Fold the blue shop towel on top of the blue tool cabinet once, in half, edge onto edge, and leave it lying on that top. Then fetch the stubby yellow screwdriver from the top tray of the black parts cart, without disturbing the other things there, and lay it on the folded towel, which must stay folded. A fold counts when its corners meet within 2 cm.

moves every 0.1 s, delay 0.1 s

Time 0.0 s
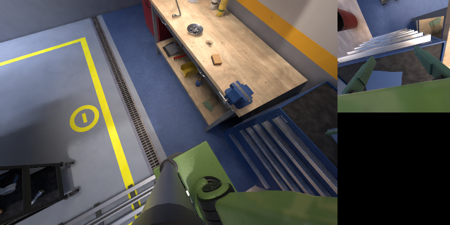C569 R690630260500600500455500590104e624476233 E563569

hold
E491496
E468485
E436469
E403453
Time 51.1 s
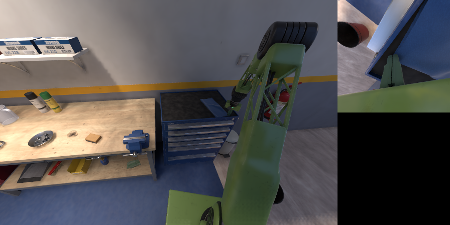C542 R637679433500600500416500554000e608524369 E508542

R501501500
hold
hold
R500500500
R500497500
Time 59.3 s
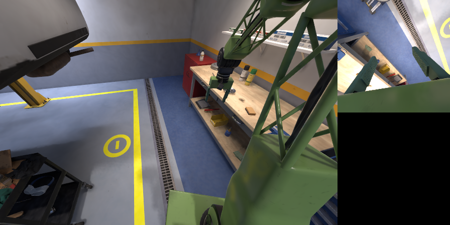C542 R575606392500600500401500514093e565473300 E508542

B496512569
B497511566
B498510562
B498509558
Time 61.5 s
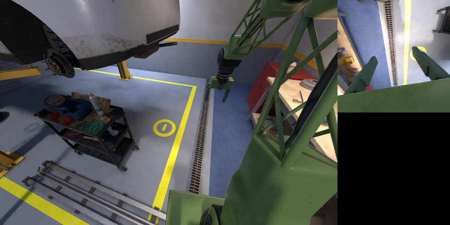C542 R575606392500600500401500514093e562473300 E508542

R500505500e500505500
R500509500e500510499
R500513500e500514499
R500516500e500517500
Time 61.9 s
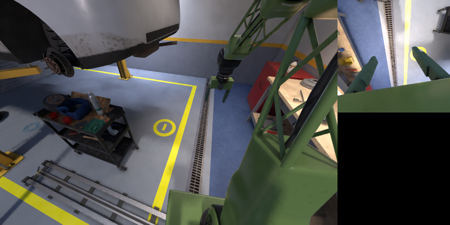C542 R575607392500600500401500514093e562473301 E508542

R500520500e500519501
R500523500e500520502
R500525500e500521503
R500522500e500521501
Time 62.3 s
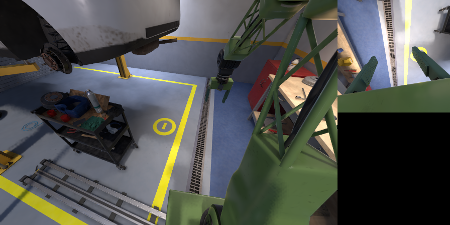C542 R575608392500600500401500514093e562473301 E508542

R500521500e500521500
R500520500e500521500
R500520500e500520500
R500520499e500520500
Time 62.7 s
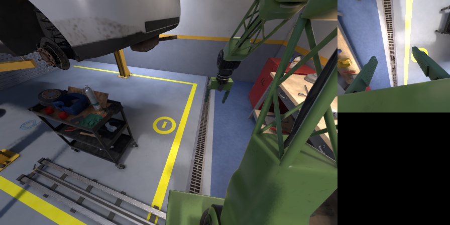C542 R575608392500600500401500514093e562473301 E508542

R500519500e500520499
R500520500e500521500
R500521500e500521501
R500521500e500520500
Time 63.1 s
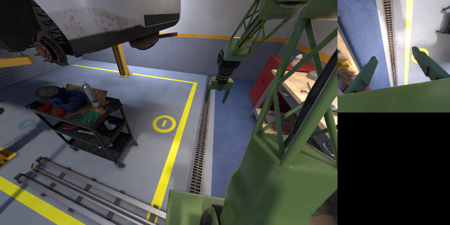C542 R575608392500600500401500514093e562473301 E508542

R500519500e500520499
R500520500e500520500
R500520500e500520500
R500521500e500520501
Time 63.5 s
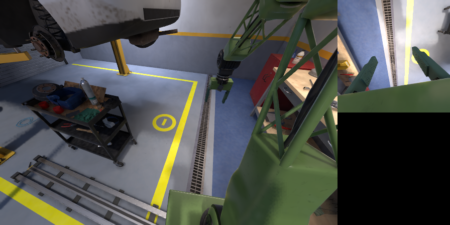C542 R575608392500600500401500514093e562473301 E508542

R500520500e500520500
R500519500e500520499
R500519500e500520499
R500521500e500520500
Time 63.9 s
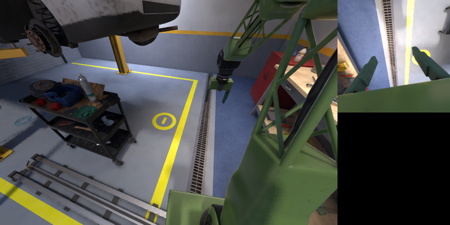C542 R575608392500600500401500514093e562473302 E508542

R500522500e500520501
R500518500e500519499
R500518500e500519499
R500520500e500520500
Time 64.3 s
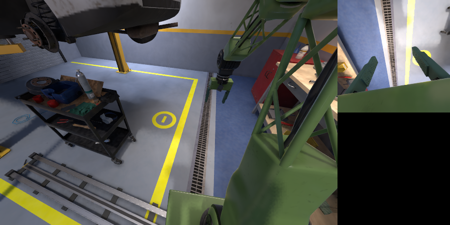C542 R575608392500600500401500514093e562473302 E508542

R500521500e500520500
R500520500e500520500
R500519500e500520500
R500519500e500520500
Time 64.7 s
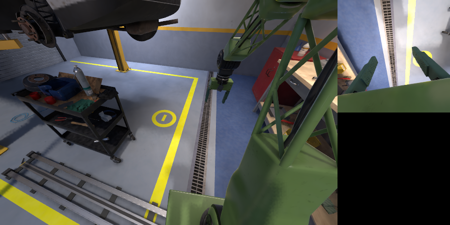C542 R575608392500600500401500514093e562473302 E508542

R500519500e500520499
R500517500e500520498
R500514500e499519496
R500510500e500513497
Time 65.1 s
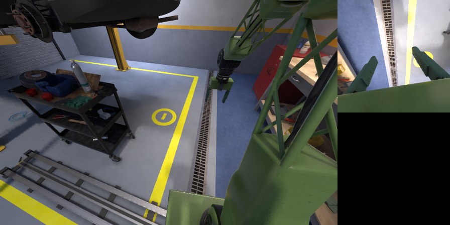C542 R575607392500600500401500514093e562472301 E508542

R500505500e500506500
R500502500
hold
hold
